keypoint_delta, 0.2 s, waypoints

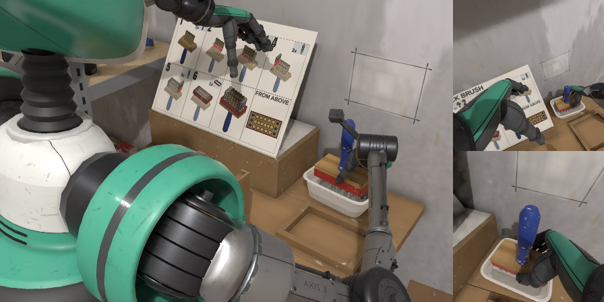R 281 603 878, -29 89 36, 69 -7 72, 54, tips 16 9 125, 21 78 125, 4 78 125, -12 78 122, -28 79 110. L 48 335 902, 39 92 -8, -63 20 -75, 96, tips 15 12 123, 21 -104 125, 4 -106 126, -12 -107 122, -28 -105 102. Base. Camera 692, -1 53 85, 100 1 0

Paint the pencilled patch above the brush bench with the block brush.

R500499499510500511489502490t501530495i500485497m501494498r500496500l500500500 L500500500t500500499i500498499m500500500r500500500l500500500 B500500500
